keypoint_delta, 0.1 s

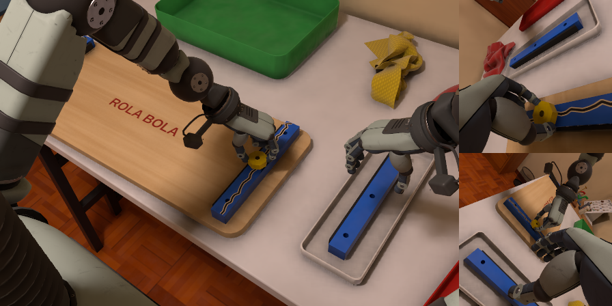R 165 563 439, -1 100 0, -80 -1 60, 58, tips 13 4 105, 18 75 105, 3 75 105, -10 75 102. L -6 661 573, 0 100 0, -100 0 4, 18, tips 12 -19 104, 13 -60 105, 6 -38 53, -9 -36 47. Base. Camera 1485, -6 75 66, 100 8 0

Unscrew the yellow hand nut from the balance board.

R500500500503500497496500503t500499500i500499500m500500500r500499500 L500497500516501499485501500t501489497i501511497m500500500r500500500
